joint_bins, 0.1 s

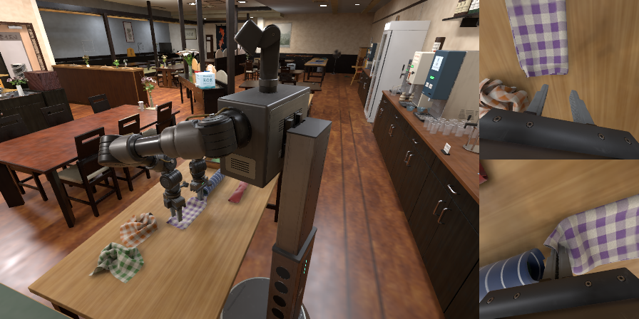R joints 69 2 -119 71 -56 -11 -24, 473 -65 26, 0 0 -100, -9 100 0, 2. L joints 77 21 -123 105 -56 -20 73, 408 171 88, 0 0 -100, -99 16 0, 42. Torso joints 910. Base. Camera -329 749 841, 49 -75 -45, -83 -55 0

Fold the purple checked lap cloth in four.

127 131 131 138 124 121 143 12 128 128 128 128 128 128 128 97 128 128 128 128
